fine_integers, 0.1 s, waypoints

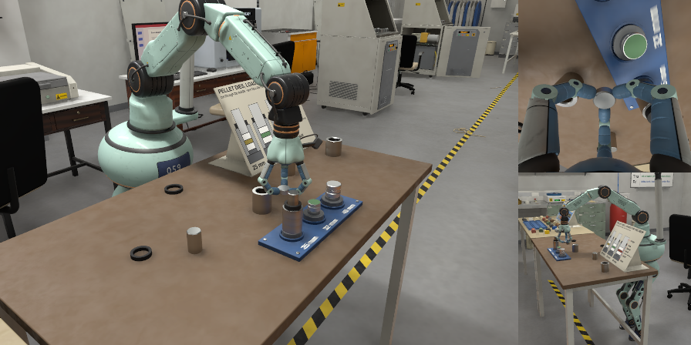R 597 -106 81, 0 1 -100, 57 -82 -1, 27, tips 0 -22 131, 18 10 132, -19 11 132. Base. Camera 1091 -843 511, -56 73 -39, 79 61 0
59727,-10598,8056,-29909,-9409,39,2677,0,-2169,13135,1825,1015,13184,-1875,1069,13164,0,0,0

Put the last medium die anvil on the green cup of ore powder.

63353,-8971,7950,-29966,-9400,-95,1240,0,-1834,12973,1040,607,12773,-1186,704,12790,-12,22,0
